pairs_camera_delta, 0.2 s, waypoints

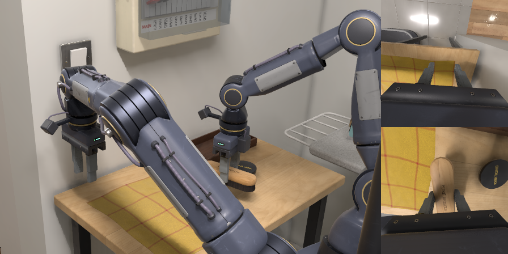R 99 119 1311, -4 91 41, 53 -33 78, 42. L -247 106 1195, -4 91 41, -69 -32 65, 45. Base. Camera 722, 4 -91 -42

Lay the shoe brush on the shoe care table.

R: position x=-2 y=-1 z=-2 rotation rx=+0.1 ry=-1.3 rz=-0.6 grip=-6 | L: position x=+0 y=+0 z=+0 | base forward=+0 left=+0 turn_left=+0.0
